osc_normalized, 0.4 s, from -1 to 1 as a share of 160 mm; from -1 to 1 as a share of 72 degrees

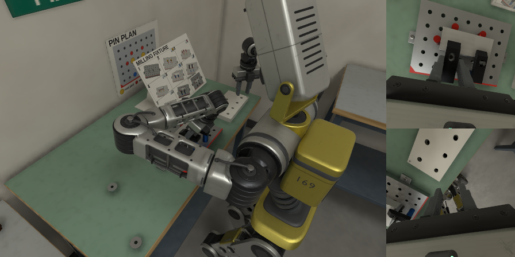R 311 -312 157, 0 0 -100, -60 -80 0, 36. L 352 20 121, 45 3 -89, 8 -100 0, 28. Base. Camera -36 541 740, 43 -60 -67, -80 -60 2

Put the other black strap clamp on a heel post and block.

[0.000, 0.000, 0.000, 0.000, 0.000, 0.000, 0.34, 0.002, -0.001, -0.063, 0.000, 0.000, 0.000, 1.00, 0.000, 0.000, 0.000]
